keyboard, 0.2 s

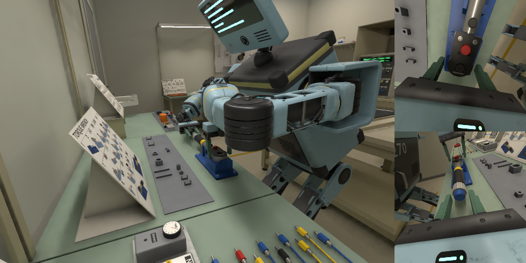R -31 315 985, 33 23 -92, -94 0 -34, 40. L 68 298 704, 0 100 -1, 94 0 33, 72. Base. Camera 368, -2 28 96, 100 6 0

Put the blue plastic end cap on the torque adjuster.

L> x1
